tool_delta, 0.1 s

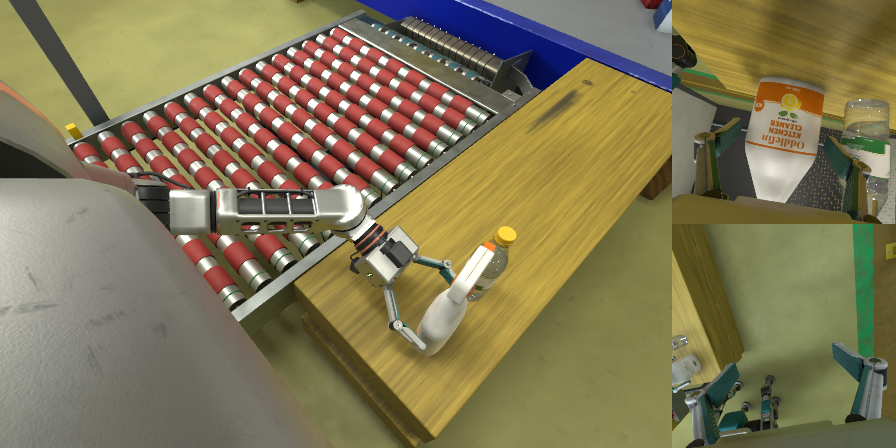R 636 311 -75, 0 100 0, 67 0 -75, 144. L 194 641 248, 68 42 -60, 66 0 75, 130. Camera 724, 0 81 58, 100 0 0

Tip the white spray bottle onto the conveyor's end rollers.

R500500500500500500501 L501500517500500500500
